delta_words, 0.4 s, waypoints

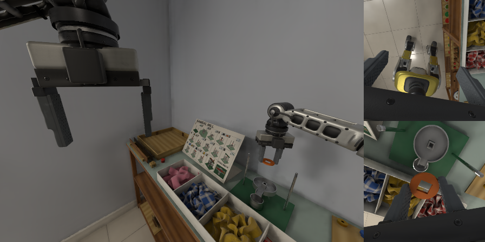R 360 306 434, 0 100 0, 97 0 -25, 44. L -119 78 184, 0 100 0, 96 0 29, 110. Base. Camera 1393, 0 30 95, 100 0 0

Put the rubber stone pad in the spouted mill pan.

R right 33 down 94 away 9 close 10 L right 0 B500500500
